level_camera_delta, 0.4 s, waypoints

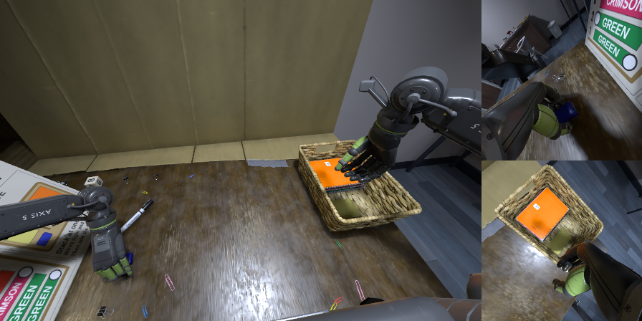R 281 351 308, -57 81 -13, 79 59 18, 24, tips 15 27 124, 21 67 126, 5 67 125, -13 67 122, -28 69 109. L -375 596 140, 0 100 0, -28 0 96, 34, tips 15 -20 124, 21 -69 125, 4 -70 125, -12 -68 122, -27 -90 109. Base. Head -8 46. Camera 1352, 0 72 69, 100 0 0

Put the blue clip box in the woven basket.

R500499500500500499499t500500500i500501500m500500500r500500500l500499500 L501499500500500500482t501482497i500507498m500505498r500504500l500500500 B500500500 E501500
